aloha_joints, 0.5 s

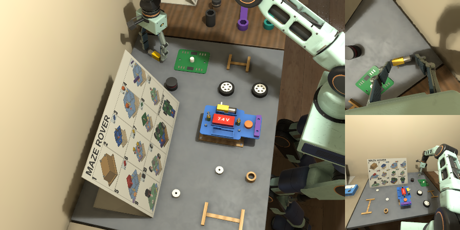R joints 16 64 21 51 -15 67 -74, 701 -59 33, 3 8 -100, 96 -27 0, 81. Torso joints 305. Base. Camera 148 757 1140, 28 -44 -85, -90 -42 -8
[0.279, 1.108, 0.372, 0.892, -0.267, 1.167, -1.297, 0.59, 0.305, 0.000, 0.000, 0.000]

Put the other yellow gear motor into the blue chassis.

[0.279, 1.108, 0.371, 0.893, -0.267, 1.166, -1.297, 0.39, 0.305, 0.000, 0.000, 0.000]
